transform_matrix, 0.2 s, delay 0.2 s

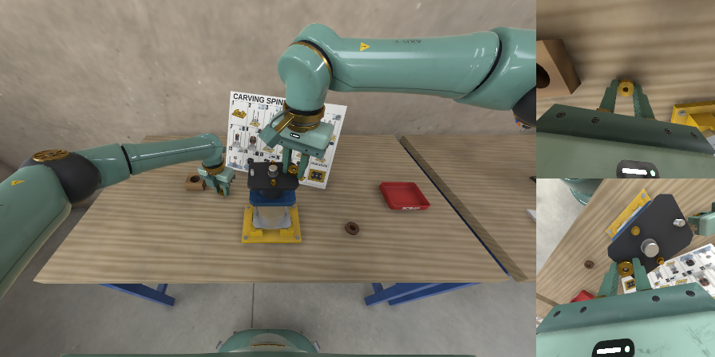R 452 -58 255, 0 0 -100, 49 87 0, 25. L 573 172 16, 0 0 -100, -35 -94 0, 27. Base. Head 0 48. Camera 163 1 545, 67 0 -74, 0 -100 0
right matrix: -0.871 0.491 0.000 0.452 0.491 0.871 0.002 -0.058 0.001 0.002 -1.000 0.255; gripper: 0.025
left matrix: 0.937 -0.350 -0.002 0.573 -0.350 -0.937 0.001 0.172 -0.002 0.000 -1.000 0.016; gripper: 0.027
base: 0.000 0.000 0.000
head: 0.001 0.839

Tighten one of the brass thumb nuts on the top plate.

right matrix: -0.153 0.988 -0.008 0.453 0.988 0.153 0.003 -0.059 0.004 -0.007 -1.000 0.255; gripper: 0.000
left matrix: 0.937 -0.350 -0.003 0.573 -0.350 -0.937 0.002 0.172 -0.003 -0.001 -1.000 0.016; gripper: 0.000
